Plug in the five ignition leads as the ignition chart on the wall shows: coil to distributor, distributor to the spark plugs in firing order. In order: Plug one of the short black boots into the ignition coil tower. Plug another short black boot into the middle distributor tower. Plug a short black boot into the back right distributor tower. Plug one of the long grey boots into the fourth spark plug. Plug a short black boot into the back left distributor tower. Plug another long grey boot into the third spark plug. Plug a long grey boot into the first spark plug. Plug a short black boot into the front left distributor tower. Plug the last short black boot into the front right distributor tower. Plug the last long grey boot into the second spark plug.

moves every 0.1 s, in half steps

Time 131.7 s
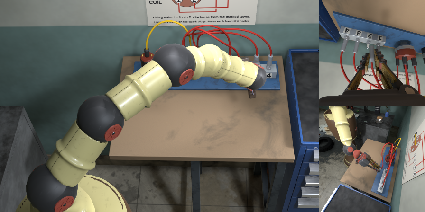C552 R550844560497563578402513485016e488731457

R525494555528516517500
R512500543527514515500
R504502531523510513500
R498504518516508509500
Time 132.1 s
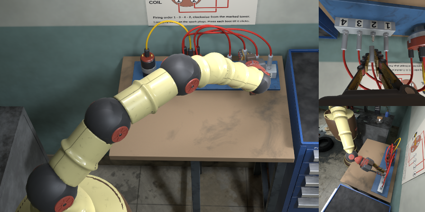C552 R554844570498548588400504495016e491743460

R495502511509506506500
R495498503505504504500
hold
hold
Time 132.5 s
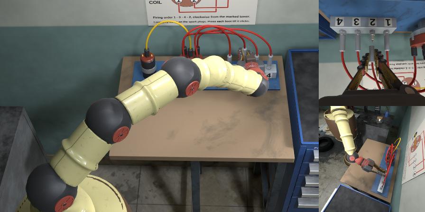C552 R554845572499544590400502498016e491745460

R494502499503500501500
R493508500504500502500
R491516501504500502500
R491518501
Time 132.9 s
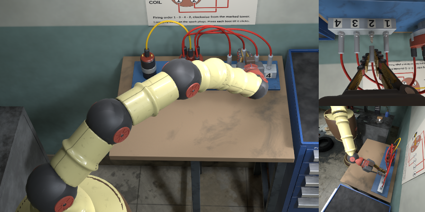C552 R553847572498542591400501498016e491748461

R492522498
R494520499
R496520498
R495522496
